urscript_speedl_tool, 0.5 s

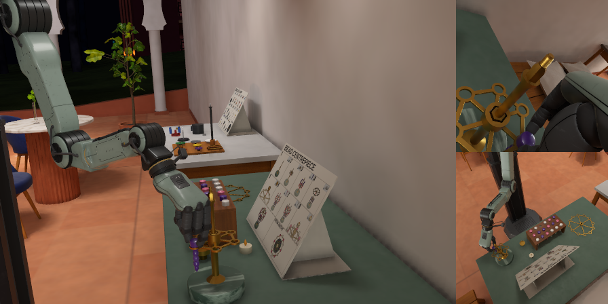R -102 435 956, 0 100 0, 72 0 -70, 7, tips 20 38 149, 21 76 150, 8 54 76, -14 51 67. Camera 594, -1 23 97, 100 5 0

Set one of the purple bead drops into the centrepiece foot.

speedl(in_tool([0.000, 0.000, 0.000, 0.00, 0.00, 0.00]), a=5)
rq_move(231)
set_thumb([0.000, -0.013, 0.002])
set_index([-0.004, 0.013, 0.002])
set_middle([0.000, 0.000, 0.000])
set_ring([0.000, 0.000, 0.000])
